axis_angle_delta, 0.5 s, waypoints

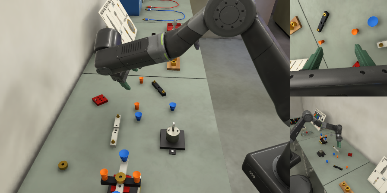R 466 -491 1014, -39 -35 -85, 55 65 -52, 72. Base. Camera 656 263 1522, -25 -75 -61, -95 31 0

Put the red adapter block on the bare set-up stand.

position: 6.8 -8.3 -2.0; rotation: -0.09 -0.86 -0.50 33.3
base: 0.0 0.0 0.0
